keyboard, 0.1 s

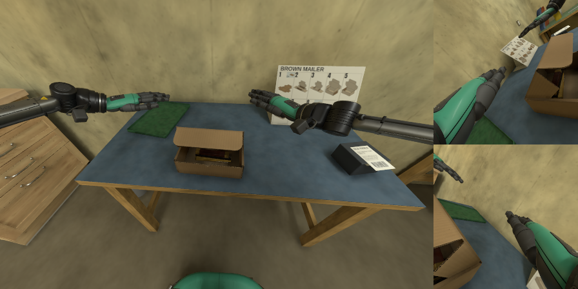R 154 291 424, -35 84 41, -38 -53 75, 28, tips 55 104 74, 26 142 99, 4 153 102, -17 145 97, -40 123 85. L -248 303 450, 39 89 22, -74 45 -50, 29, tips 55 -104 74, 27 -144 97, 4 -153 102, -18 -144 97, -40 -123 85. Base. Head 3 36. Camera 1287, 0 69 72, 100 1 0

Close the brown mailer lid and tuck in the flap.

R> a18 r12 s7 k6 e5 l3 L> x1
